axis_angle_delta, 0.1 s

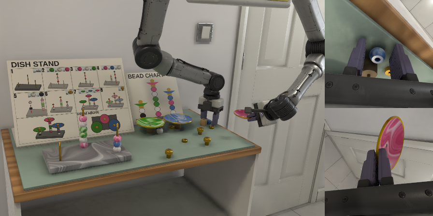R 89 -219 880, 87 1 -50, 50 1 87, 4. L 205 -87 843, 0 0 -100, -86 -50 0, 41. Base. Camera -898 745 1304, 84 -46 -29, -46 -88 5

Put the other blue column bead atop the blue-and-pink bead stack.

right position: 0.0 0.0 0.0; gripper: 0.0
left position: 0.0 0.0 0.0; rotation: -0.92 -0.33 -0.20 0.1; gripper: 0.1
base: 0.0 0.0 0.0
